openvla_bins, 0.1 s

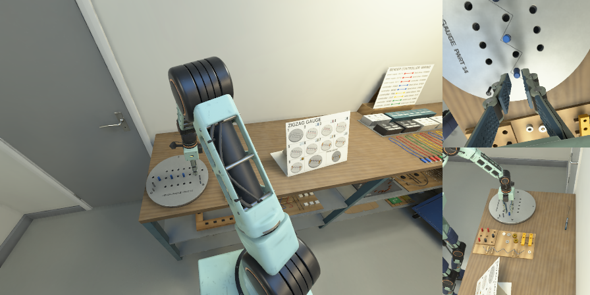R -139 115 797, 0 72 69, -19 -68 71, 22. Base. Camera 694, 0 -72 -69

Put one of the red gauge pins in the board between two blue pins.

138 128 121 128 128 128 41 128 128 128
